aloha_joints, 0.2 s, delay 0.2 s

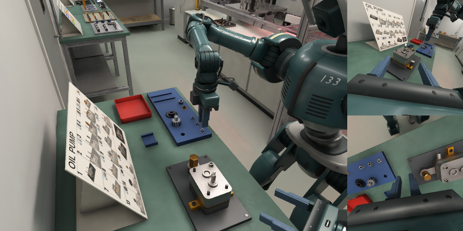R joints 113 36 -101 111 -73 86 80, 402 -117 157, 1 0 -100, 12 99 0, 20. L joints 61 92 -87 123 8 32 -120, 395 219 138, 45 -88 -13, -89 -45 0, 75. Torso joints 369. Base. Camera 725 447 631, -29 -76 -57, -93 37 -2
[1.068, 1.603, -1.511, 2.141, 0.139, 0.553, -2.086, 0.68, 1.967, 0.634, -1.770, 1.945, -1.271, 1.495, 1.392, 0.18, 0.369, 0.000, 0.000, 0.000]

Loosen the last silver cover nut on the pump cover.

[1.069, 1.603, -1.512, 2.141, 0.140, 0.553, -2.088, 0.68, 1.956, 0.263, -1.821, 1.637, -1.212, 1.401, 2.208, 0.18, 0.370, 0.000, 0.000, 0.000]
